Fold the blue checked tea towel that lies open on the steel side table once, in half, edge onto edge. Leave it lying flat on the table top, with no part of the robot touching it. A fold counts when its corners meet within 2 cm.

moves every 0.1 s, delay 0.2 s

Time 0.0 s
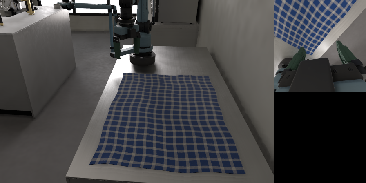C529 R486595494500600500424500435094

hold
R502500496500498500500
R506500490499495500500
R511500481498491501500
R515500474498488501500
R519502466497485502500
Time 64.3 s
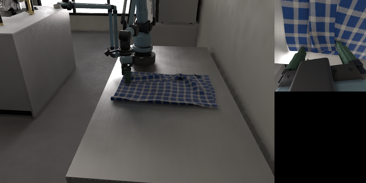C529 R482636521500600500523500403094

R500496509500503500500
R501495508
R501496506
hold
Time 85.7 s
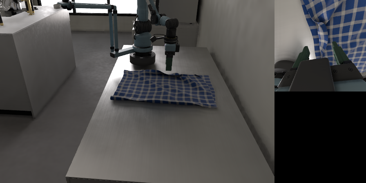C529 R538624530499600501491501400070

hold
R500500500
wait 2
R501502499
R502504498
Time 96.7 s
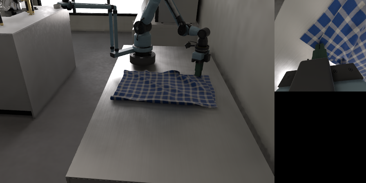C529 R577635529500600500436500423002

hold
R501499500
R501497500500500499500
R501495500500501499500
R502494500
R504493500500502499500
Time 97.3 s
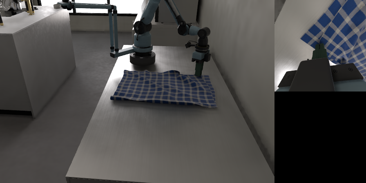C529 R577635529500600500436500423002

R505494500500502498500
R505495500500503498500
R506497499500503499500
R508498500500503499500
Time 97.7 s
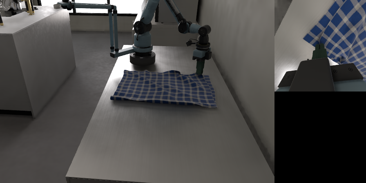C529 R579632529502600500434501425002

R509499500500503498500
R509499501500503498500
R508500501500504498500
R508501502500504498500
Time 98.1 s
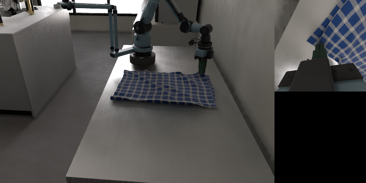C529 R582631529504600499431503428002

R508502502500504498500
R508503501500503498500
R507504501500503498500
R506504501
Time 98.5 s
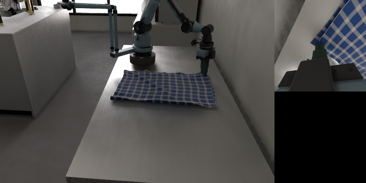C529 R585632530507600499427504432002

R505504501500502499500
R503504501
R502503501500501499500
hold
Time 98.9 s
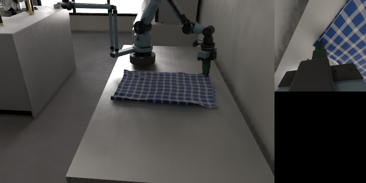C529 R588633530508600499425505434002

R500501500
hold
hold
hold
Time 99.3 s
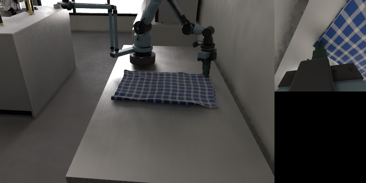C529 R588634530509600499425506434002

R501500500
R501501500
R501502500500501499500
R501502500500501499524
hold
R501501500
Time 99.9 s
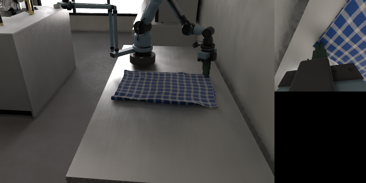C529 R588635530510600499425506435002

hold
hold
hold
hold
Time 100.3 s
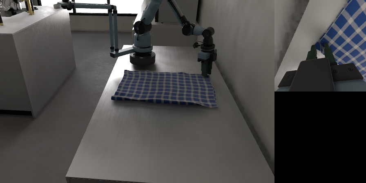C529 R589635530510600499424506435026

R500500501
R501500502500500499500
R502499503
R504499503500500498500
R505499504500500498500
R505500505500500497500
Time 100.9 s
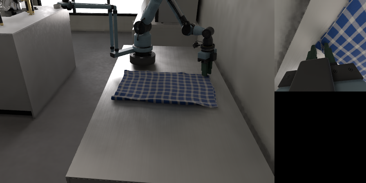C529 R589635531511599499425507435026

R505500505500500497500
R506500505500500497500
R506500504
R504500503500500498500
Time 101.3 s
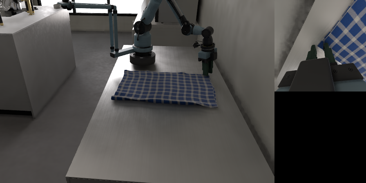C529 R591635533515599498425510435026

R503500502
R502500502
hold
hold
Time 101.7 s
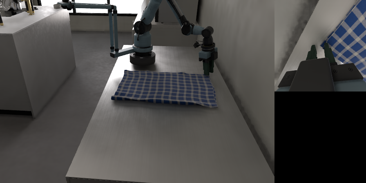C529 R593635534517599498425512435026

hold
R499495500
R498489500500501500500
R497485499500502501500
R496483497500504502500
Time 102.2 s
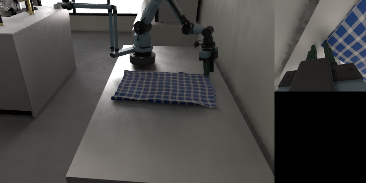C529 R593633534517599498425512435026

R492484493501505502500
R487486489501507502508
R482489485502508502500
R479490481502509502518
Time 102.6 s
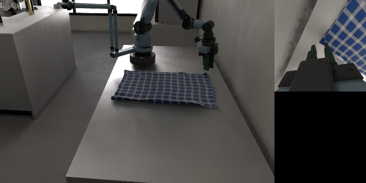C529 R590627533515599498421511439026

R477491477501509502500
R474491473501509503520
R472493471501510503500
R471495470501510502510
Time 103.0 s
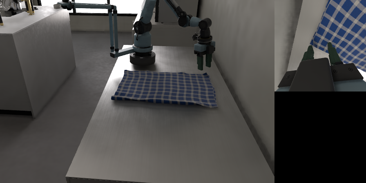C529 R582623524512599499414509450051

R471497471501510502500
R471498472501509502510
R473499473500509502500
R475499474500509502510
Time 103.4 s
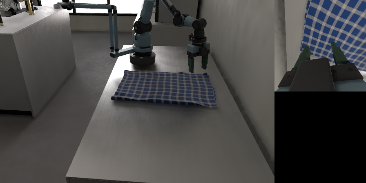C529 R570621512508600499408508463071

R475500475500509502500
R475501476501509502510
R474502476501509502500
R474503475500509502500
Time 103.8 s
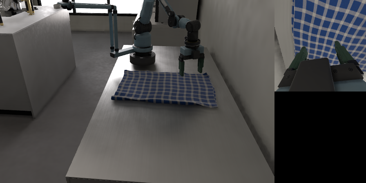C529 R560621502506600499403506475091

R474503475500509502500
R475504475500509502500
R476505476500509502500
R475506475500509502500
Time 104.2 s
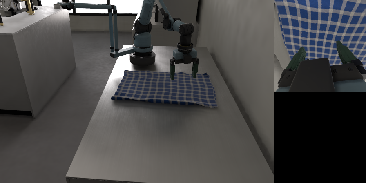C529 R549622492504600500401503487094

R475507475500509502500
R476509476500508501500
R479509479500507501500
R482508483500506501500
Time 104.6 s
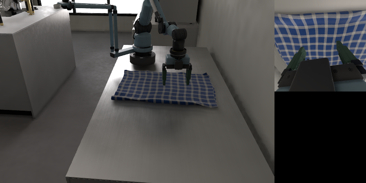C529 R539624482501600500400501500094

R487506487500505501500
R491504491
R495502495500502500500
hold
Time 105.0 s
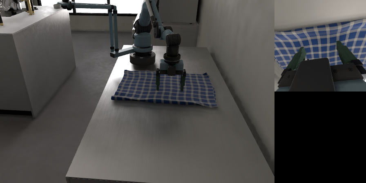C529 R533627475500600500400500508094

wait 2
R500501500
R500502499
R500504499
R500505499
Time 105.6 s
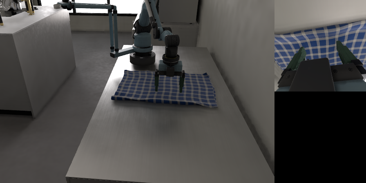C529 R532628474500600500400500509094

R500506499
R500506498
R499506497
R499505496
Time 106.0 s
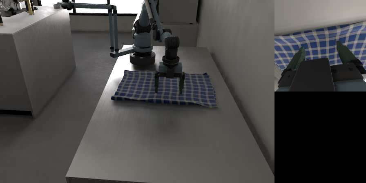C529 R532630474500600500400500509094

R500505495
R500505495
R500504494
R500503494
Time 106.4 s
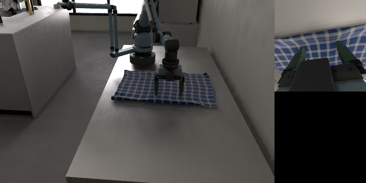C529 R531632472500600500400500509094

R500502493
R499502493
R499502493
R499501493
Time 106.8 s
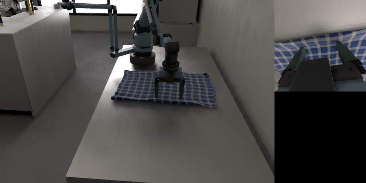C529 R531633470500600500400500509094

R499501493
R499502493
R499503493
R499504493
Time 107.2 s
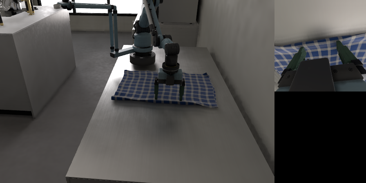C529 R531634467500600500400500509094

R499503494
R499502495
R500502496
hold
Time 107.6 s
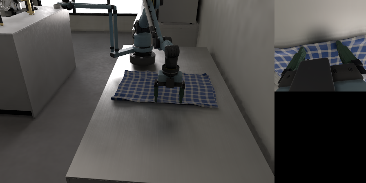C529 R531635464500600500400500509094

hold
R500500500
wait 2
R500495500500499500500
R500489501
R501484502500498500500
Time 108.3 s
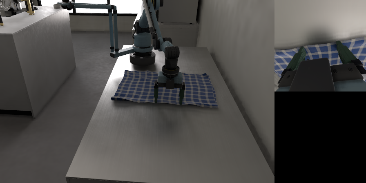C529 R531636463500600500400500509094

R503482503500496500500
R505484505500495500500
R508487508500494500492
R512490514500493500500
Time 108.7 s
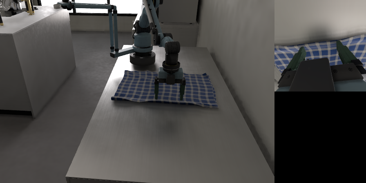C529 R531630464500600500400500506094

R517491518500492500484
R520492523500492499500
R522493526500492499482
R523493529500491499500
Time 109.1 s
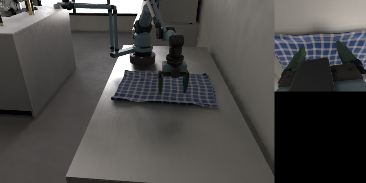C529 R536625469500600500400500496088

R525494530500491499492
R525495530500491499500
R526496530500491499492
R526497529500491499500
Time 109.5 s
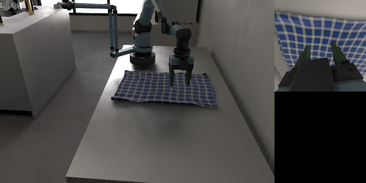C529 R545623480502600500401502484062

R525498529500491499492
R523499527500491499500
R522500526500492499494
R523500525500492499500
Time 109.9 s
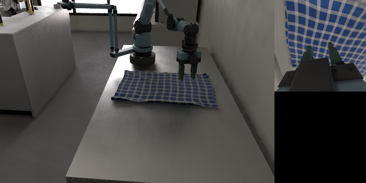C529 R555621492503600499404502471046

R523500524500492499494
R522502523500492499500
R520504524500492498500
R520505525500492498500
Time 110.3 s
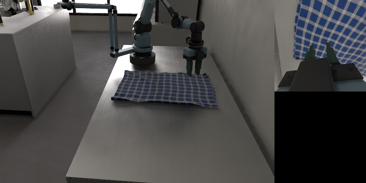C529 R565621503504600499408503460034

R520505524500492499500
R521505524499491499500
R521506525499491499500
R520506525500492499500
